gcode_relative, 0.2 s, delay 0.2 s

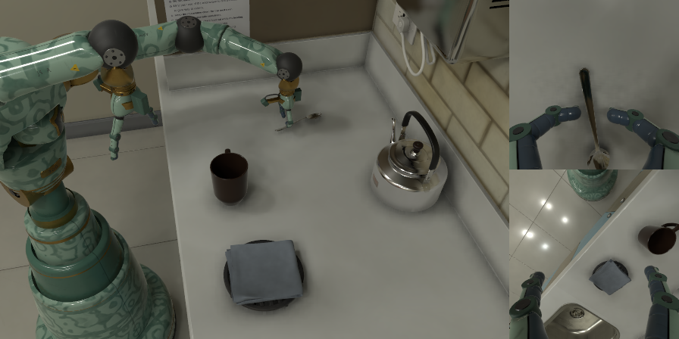R 413 -7 321, 0 0 -100, 0 100 0, 83, tips 0 -50 96, 0 49 97. L 435 464 18, 0 0 -100, -74 67 0, 19, tips 0 15 84, 0 -15 85. Camera 899 -394 868, -37 57 -73, 84 54 0

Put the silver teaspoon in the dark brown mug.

T2 G91 G1 X2.8 Y-0.8 Z-4.1 A-0.2 B0.2 C3.4 S19.1
